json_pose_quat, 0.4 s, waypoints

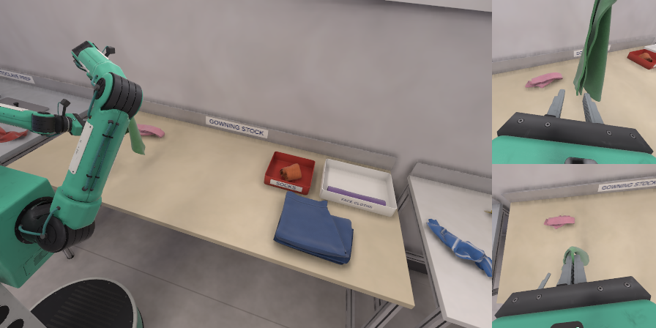R 635 -36 419, 52 5 -85, 8 -100 0, 3. L 580 58 259, 82 -40 -40, -49 -86 -15, 36. Base. Camera -243 -822 901, 76 17 -62, 27 -96 7
{"right": {"position": [0.635, -0.036, 0.419], "rotation": [0.013, -0.961, -0.039, -0.272], "gripper": 0.003}, "left": {"position": [0.580, 0.058, 0.259], "rotation": [0.080, 0.798, -0.253, 0.542], "gripper": 0.036}, "base": [0.000, 0.000, 0.000]}

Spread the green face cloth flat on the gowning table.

{"right": {"position": [0.635, -0.038, 0.419], "rotation": [0.013, -0.961, -0.038, -0.272], "gripper": 0.002}, "left": {"position": [0.573, 0.047, 0.254], "rotation": [0.065, 0.805, -0.222, 0.547]}}
